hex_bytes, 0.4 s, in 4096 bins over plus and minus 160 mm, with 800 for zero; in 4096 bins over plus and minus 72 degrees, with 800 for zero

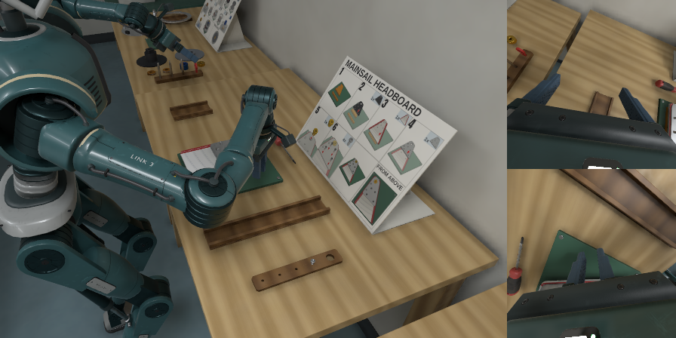R 13 627 763, -1 100 1, -43 0 -90, 22. L -230 511 1259, 60 71 37, 52 0 -85, 110. Base. Camera 1541, 0 63 77, 100 0 0

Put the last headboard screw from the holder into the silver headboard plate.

BD5B5F8177FD803446CD9800800800800800800012800800800
